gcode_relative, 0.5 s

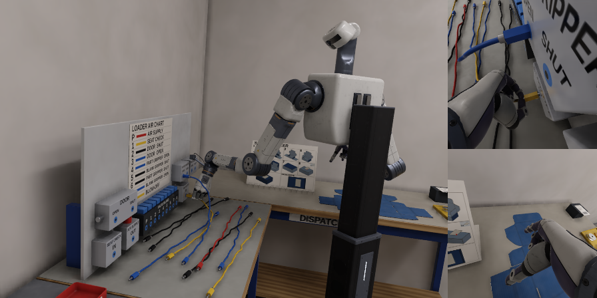R 388 -463 228, 36 4 -93, 10 -99 -1, 72, tips 15 -12 123, 15 105 124, 6 43 74, -10 40 66, -22 39 60. L 550 378 39, 43 13 -90, 76 -60 27, 0, tips 17 -40 105, 20 -48 107, 7 -46 63, -10 -44 56, -22 -42 51. Base. Camera -928 1198 574, 82 -55 -16, -54 -84 7

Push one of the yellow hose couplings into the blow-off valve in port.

T1 G91 G1 X0.0 Y0.0 Z0.0 A0.0 B0.0 C0.0 S71.6
T2 G91 G1 X-7.6 Y-7.2 Z-0.7
